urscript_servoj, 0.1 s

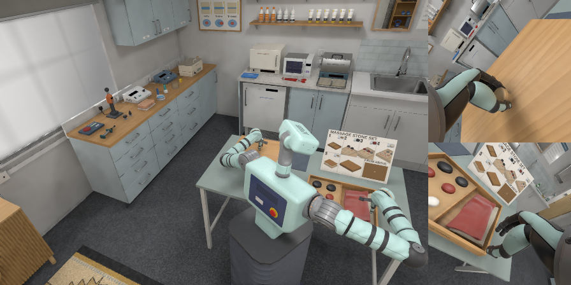R joints 36 78 -35 125 78 -70 57, 455 -254 188, -1 0 -100, 94 34 -1, 34, tips 13 16 105, 18 63 105, 3 63 105. L joints 3 56 16 99 63 -88 56, 441 573 127, 0 1 -100, -85 -53 0, 22, tips 13 -21 105, 18 -57 107, 4 -55 107. Torso joints 291. Base. Camera -690 -567 1296, 44 69 -57, 82 -57 -6
servoj([0.6279, 1.3589, -0.6103, 2.1844, 1.3635, -1.2218, 0.9985]) # right
rq_move(147) # right
set_thumb([0.013, 0.016, 0.105]) # right
set_index([0.018, 0.063, 0.105]) # right
set_middle([0.003, 0.063, 0.105]) # right
servoj([0.0519, 0.9740, 0.2789, 1.7250, 1.0963, -1.5311, 0.9854]) # left
rq_move(184) # left
set_thumb([0.013, -0.021, 0.105]) # left
set_index([0.018, -0.057, 0.107]) # left
set_middle([0.004, -0.055, 0.107]) # left
set_torso([0.291])
set_base([0.000, 0.000, 0.0000])

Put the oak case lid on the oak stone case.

servoj([0.6260, 1.3600, -0.6094, 2.1851, 1.3627, -1.2196, 0.9976]) # right
set_index([0.018, 0.062, 0.105]) # right
servoj([0.0688, 0.9224, 0.2290, 1.8543, 1.0684, -1.6511, 1.1317]) # left
rq_move(232) # left
set_thumb([0.013, -0.028, 0.104]) # left
set_index([0.019, -0.054, 0.106]) # left
set_middle([0.004, -0.050, 0.106]) # left
set_base([0.000, 0.000, 0.0005])
